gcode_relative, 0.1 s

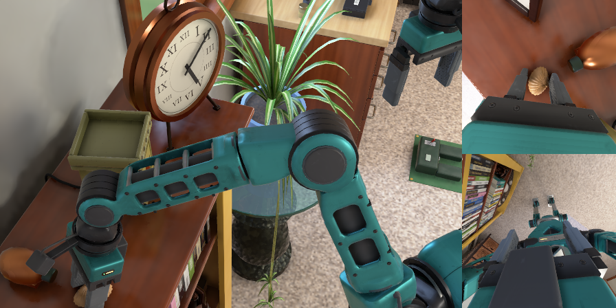R 280 44 229, 0 0 -100, 0 -100 0, 94. L 293 621 16, -3 30 -95, 99 11 0, 45. Camera -164 598 788, 60 -30 -75, -45 -89 0

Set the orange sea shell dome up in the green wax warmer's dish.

T2 G91 G1 X0.0 Y0.0 Z0.0 A0.0 B0.0 C0.0 S37.0
